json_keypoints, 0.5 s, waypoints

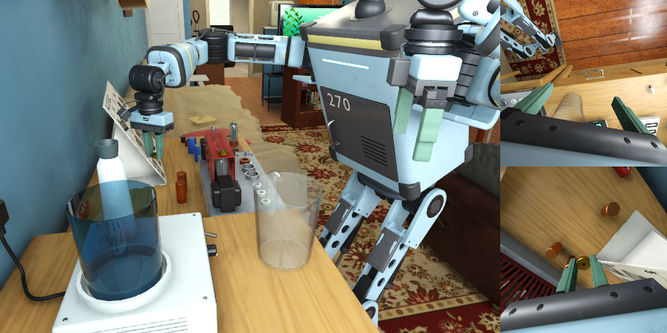R 593 -240 135, 1 0 -100, 66 -75 1, 24. L 326 364 331, 0 0 -100, 57 82 0, 110. Base. Camera 757 692 496, -41 -82 -40, -90 44 1
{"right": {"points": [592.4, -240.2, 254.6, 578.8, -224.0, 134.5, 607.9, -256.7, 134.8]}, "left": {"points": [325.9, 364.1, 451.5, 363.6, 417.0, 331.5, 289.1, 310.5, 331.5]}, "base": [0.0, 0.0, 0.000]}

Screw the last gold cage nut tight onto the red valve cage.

{"right": {"points": [507.5, -245.9, 313.3, 489.5, -247.8, 193.4, 525.4, -244.8, 193.3]}, "left": {"points": [325.6, 364.2, 451.7, 363.4, 416.9, 331.6, 288.9, 310.3, 331.8]}, "base": [-0.1, -0.3, 0.000]}
